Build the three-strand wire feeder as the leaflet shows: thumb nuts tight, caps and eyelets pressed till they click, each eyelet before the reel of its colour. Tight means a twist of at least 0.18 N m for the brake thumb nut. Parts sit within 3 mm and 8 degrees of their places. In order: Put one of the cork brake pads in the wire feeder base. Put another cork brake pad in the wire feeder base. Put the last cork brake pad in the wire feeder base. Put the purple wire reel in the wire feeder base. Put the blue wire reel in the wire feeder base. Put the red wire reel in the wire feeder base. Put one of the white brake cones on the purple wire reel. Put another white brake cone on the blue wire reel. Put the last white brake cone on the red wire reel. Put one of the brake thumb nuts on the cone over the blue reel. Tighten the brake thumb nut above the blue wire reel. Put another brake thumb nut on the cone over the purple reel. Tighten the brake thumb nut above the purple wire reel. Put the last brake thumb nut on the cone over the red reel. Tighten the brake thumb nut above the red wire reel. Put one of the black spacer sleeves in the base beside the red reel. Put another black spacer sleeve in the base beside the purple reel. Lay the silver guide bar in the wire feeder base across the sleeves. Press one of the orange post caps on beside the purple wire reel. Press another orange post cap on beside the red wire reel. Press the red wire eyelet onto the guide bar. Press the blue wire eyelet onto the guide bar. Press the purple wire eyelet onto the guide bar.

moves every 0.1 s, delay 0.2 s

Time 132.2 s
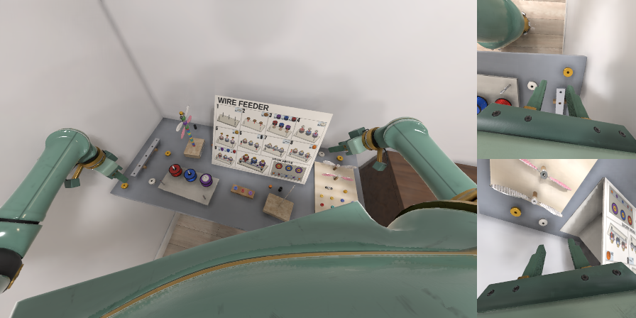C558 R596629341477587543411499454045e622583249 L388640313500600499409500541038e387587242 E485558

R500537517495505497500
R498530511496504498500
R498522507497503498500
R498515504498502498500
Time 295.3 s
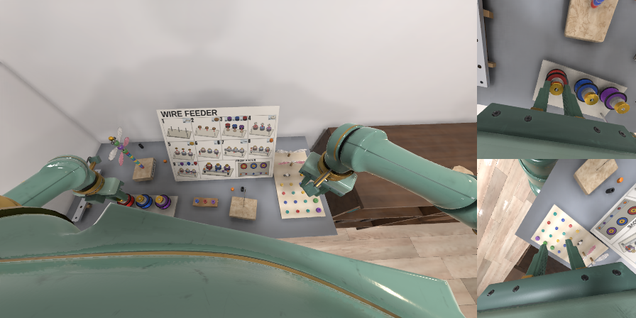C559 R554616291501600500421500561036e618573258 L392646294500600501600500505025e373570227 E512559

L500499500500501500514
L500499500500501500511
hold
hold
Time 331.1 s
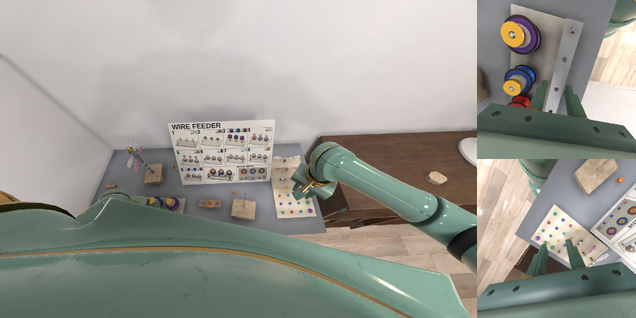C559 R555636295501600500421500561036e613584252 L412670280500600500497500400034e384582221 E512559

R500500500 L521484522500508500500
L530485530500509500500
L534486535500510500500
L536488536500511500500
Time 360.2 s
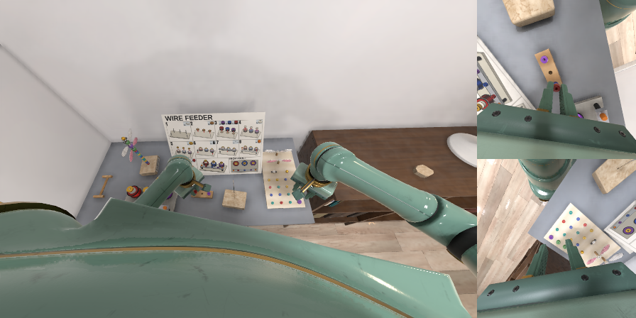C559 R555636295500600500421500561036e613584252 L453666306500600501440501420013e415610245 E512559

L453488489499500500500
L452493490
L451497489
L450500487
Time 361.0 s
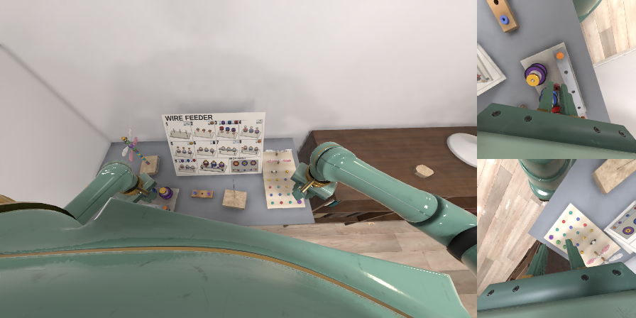C559 R555636295500600500421500561036e613584252 L411660297501600500440500420013e389592231 E512559

L462507491
L469508494
L479508496
L489507498
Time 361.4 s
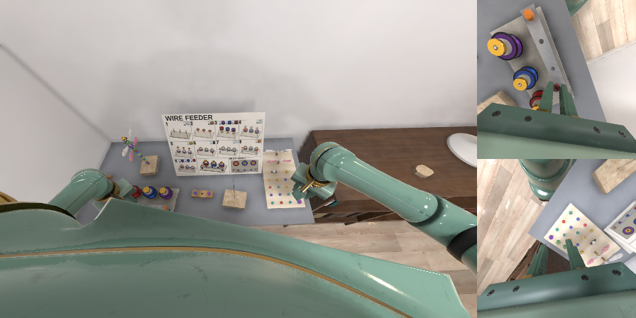C559 R555636295501600500421500561036e613584252 L393663293501600500440500420013e384585225 E512559

L496504499
hold
hold
L500501500
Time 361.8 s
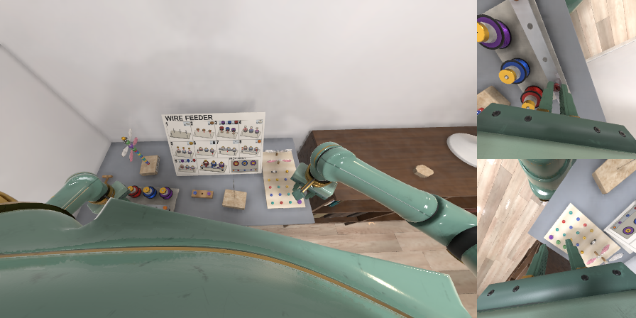C559 R555636295501600500421500561036e613584252 L388666292500600500440500420013e384585225 E512559

L500502501
L500502501
L500502500
L500503500
hold
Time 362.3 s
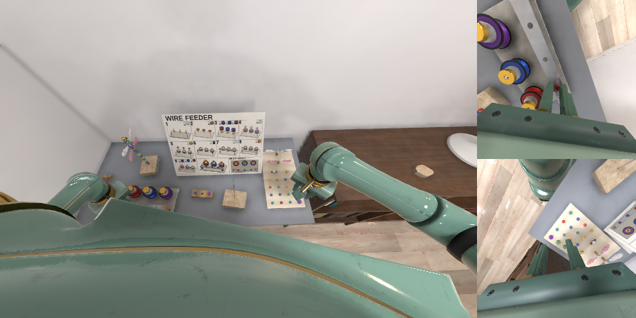C559 R555636295501600500421500561036e613584252 L388667292500600500440500420013e384585225 E512559

L500501500
hold
hold
hold
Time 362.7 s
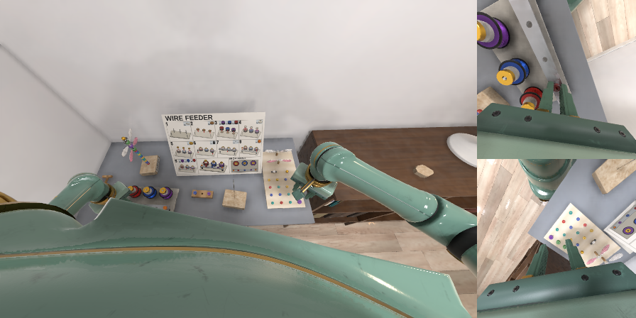C559 R555636295501600500421500561036e613584252 L388668292500600500440500420013e385586225 E512559

L500501500
L500503500
L500504500
L500504499
L500504499
hold
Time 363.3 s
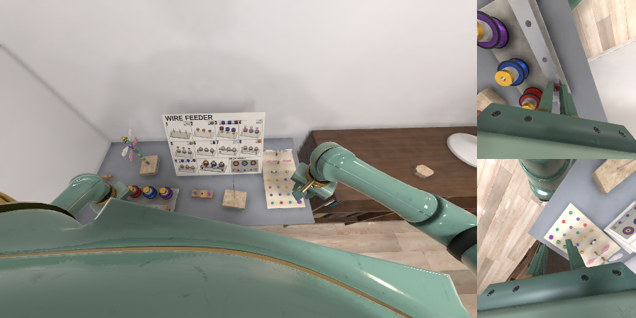C559 R555636295501600500421500561036e613584252 L388669292500600500440500420013e385586225 E512559

hold
hold
hold
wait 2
L500502499
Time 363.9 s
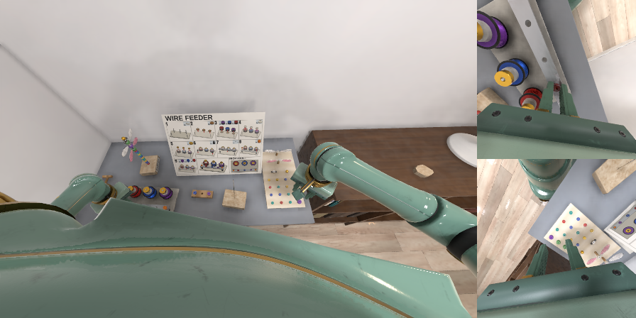C559 R555636295501600500421500561036e613584252 L388669292500600500440500420013e385586226 E512559

L500501499500499500514
L500501499500499500512
hold
L500499500
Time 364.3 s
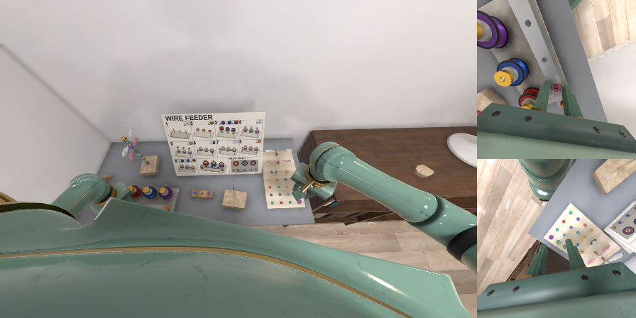C559 R555636295501600500421500561036e613584252 L388669292500600500440500420026e385586225 E512559

L500498500
L500492500
L501486500e497495497
L507484502500501500500e498496498
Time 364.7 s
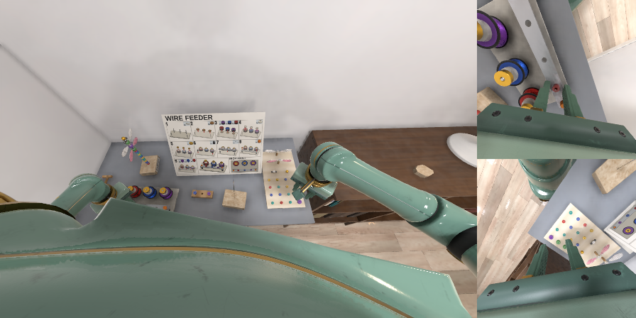C559 R555636295501600500421500561036e613584252 L388668292500600500440500420025e385586225 E512559

L514486504500502500506
L527488506
L539490509500502500500
L547492513500503500500
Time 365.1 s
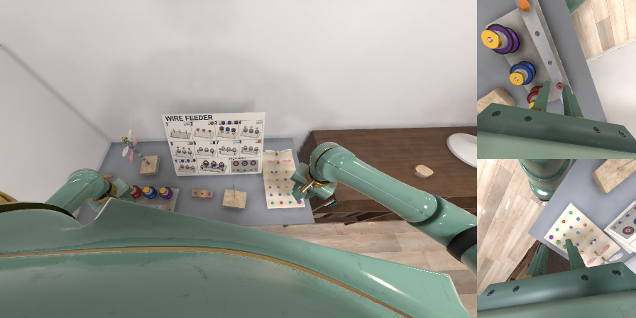C559 R555636295501600500421500561036e613584252 L393662293500600500439500421031e384585225 E512559

L551493515500503499500
L551496515500503499500e514521522
L551499514e520524522
L551504513500502500500e525526523
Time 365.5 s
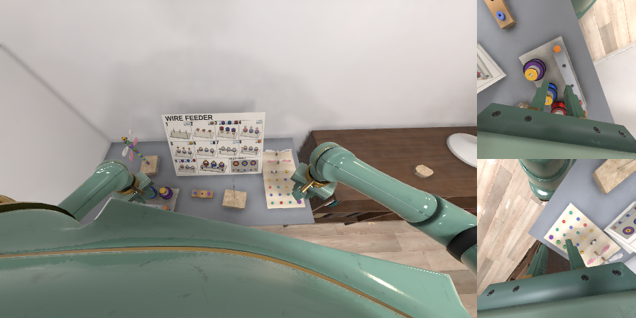C559 R555636295501600500421500561036e613584252 L413659299500600500436500423031e386589231 E512559

L551508512500503500500e529525522
L549514512500503499500e533524520
L546518511500503499500
L538520509
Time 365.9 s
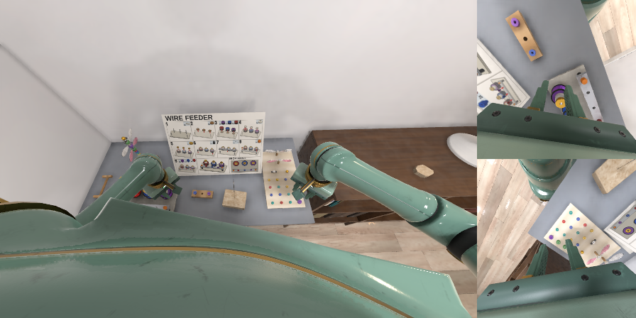C559 R555636295501600500421500561036e613584252 L436661304500600500433500426031e397600241 E512559

L528520507500502500500
L516517505
L507513502501501499500
L501507500
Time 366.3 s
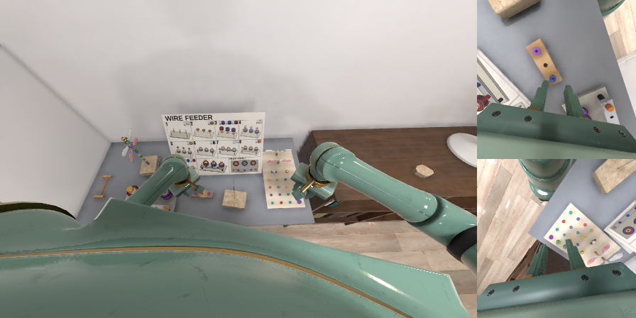C559 R555636295501600500421500561036e613584252 L450670308500600499431499428031e410608248 E512559

hold
hold
L500499500
L500500500
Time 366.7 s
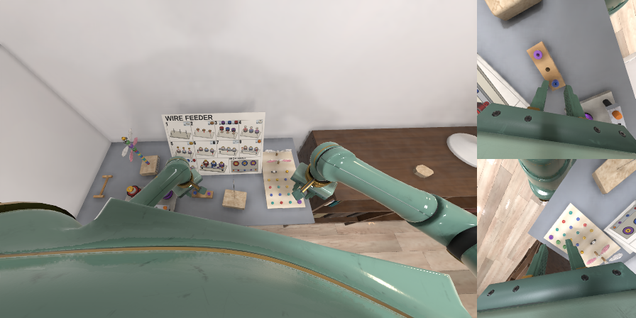C559 R555636295501600500421500561036e613584252 L451673309501600500430500428031e412608248 E512559

L502504500
L503507500
L502507499
L501506499
L500504499
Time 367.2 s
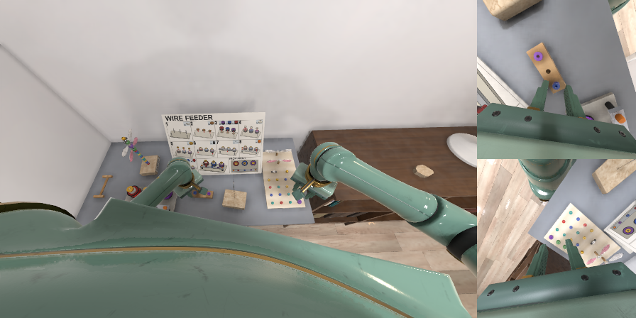C559 R555636295501600500421500561036e613584252 L452675309501600500430500428031e412609249 E512559

L500502500
hold
hold
L500499500500500500469
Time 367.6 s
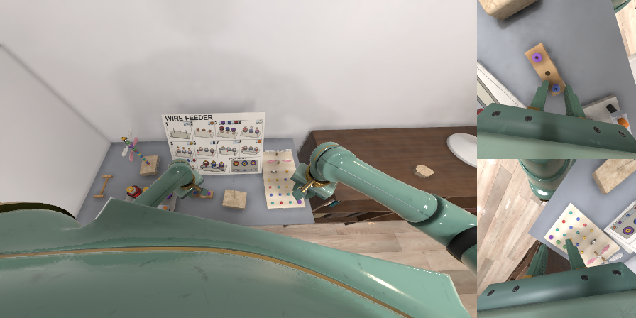C559 R555636295501600500421500561036e613584252 L452677308501600500430501428031e413609249 E512559

hold
hold
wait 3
L500493499
L499487499
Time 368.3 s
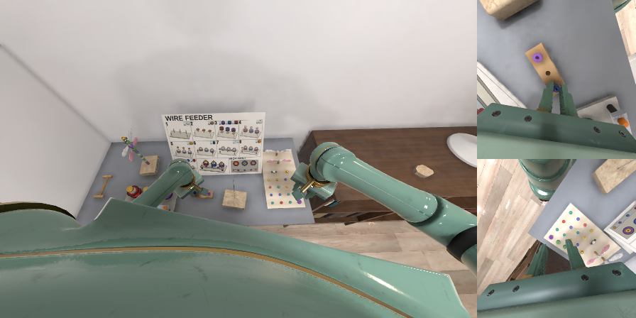C559 R555636295501600500421500561036e613584252 L452676309501600500430501428013e413609249 E512559

L495483498
L490481497
L479478493
L467477489
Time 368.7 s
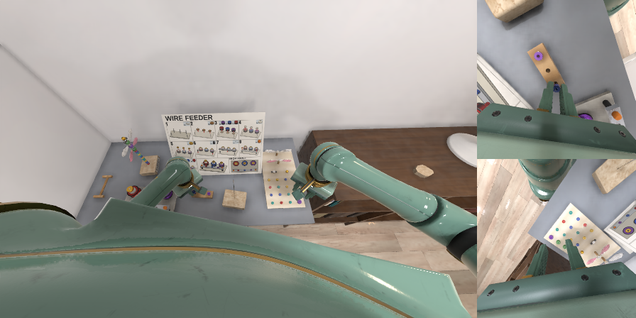C559 R555636295501600500421500561036e613584252 L451672308501600500430501428013e411608248 E512559

L458480485
L452485483
L451492481
L451498481
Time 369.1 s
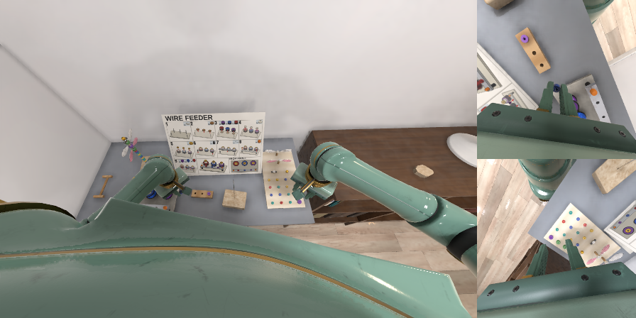C559 R555636295500600500421500561036e613584252 L439662304501600501430501428013e400602242 E512559

L452503482
L453505484
L459507486e490483482
L468509489e496490486
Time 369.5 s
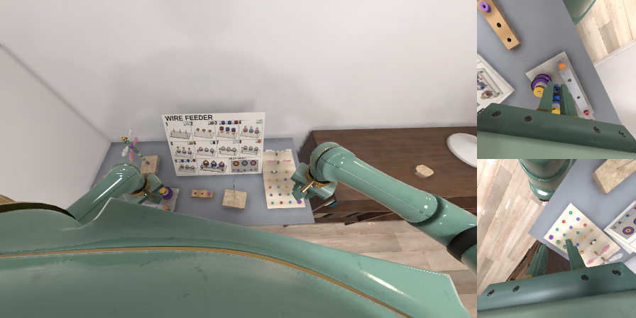C559 R555636295500600500421500561036e613584252 L417661296501600500430501428013e387590232 E512559

L479510493e499496492
L489509497e501501497
L496505499
hold
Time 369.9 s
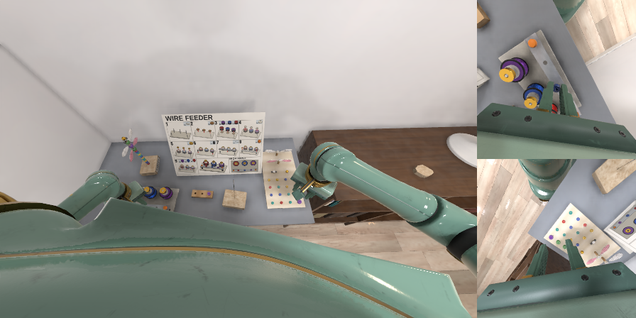C559 R555636295501600500421500561036e613584252 L403665291501600500430501428013e384585226 E512559

hold
L501501499
L501502500
L501502500
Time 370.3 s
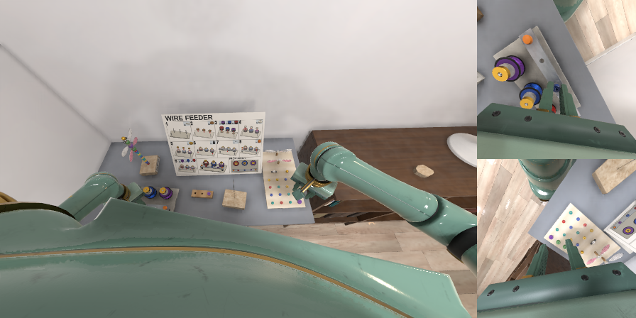C559 R555636295501600500421500561036e613584252 L402666291501600500430501428013e384585226 E512559

L500502500
L500502500
L500502500
hold
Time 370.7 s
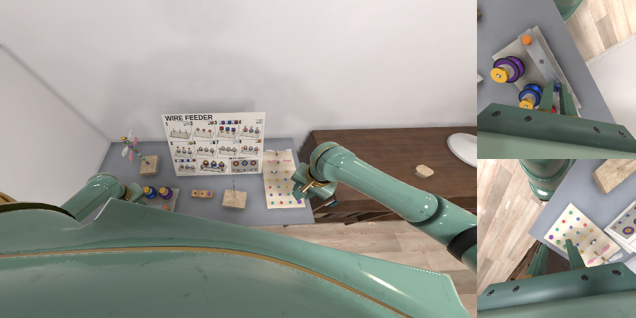C559 R555636295501600500421500561036e613584252 L402667291501600500430500428013e384586226 E512559

L500501499
hold
hold
L500501500
